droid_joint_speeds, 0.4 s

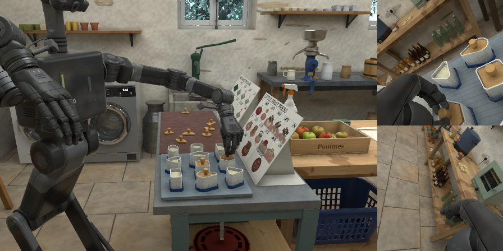R joints 138 85 -107 123 -93 84 -141, 371 -361 362, 0 0 -100, 100 0 0, 96, tips 15 -12 123, 21 106 124, 4 106 125, -13 107 122, -28 104 102. L joints 64 59 -72 85 96 -50 -30, 526 294 99, 1 -2 -100, -68 73 -3, 9, tips 14 -34 124, 24 -58 125, 6 -57 125, -10 -43 56, -22 -42 51. Torso joints 381. Base. Camera 902 -796 587, -43 85 -32, 89 45 0

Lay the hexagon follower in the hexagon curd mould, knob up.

[0.00, 0.00, 0.00, 0.00, 0.00, 0.00, 0.00, 0.00, 0.000, 0.000, 0.000, 0.000, 0.000, 0.000, 0.000, 0.000, 0.000, 0.000, 0.000, 0.000, 0.000, 0.000, 0.000, -0.01, -0.01, 0.00, -0.01, 0.00, 0.01, -0.01, 1.00, 0.000, 0.000, 0.000, 0.000, 0.000, 0.000, 0.000, 0.000, 0.000, 0.000, 0.000, 0.000, 0.000, 0.000, 0.000, 0.000, 0.000, 0.000, 0.000]
